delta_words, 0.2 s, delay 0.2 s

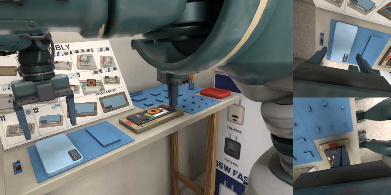R 79 227 620, 0 100 0, 61 0 -79, 3. L -244 197 414, 0 100 0, 80 0 61, 92. Base. Camera 271, -2 31 95, 100 6 0

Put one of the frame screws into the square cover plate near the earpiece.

R left 56 up 1 near 16 tipaway 0 close 3
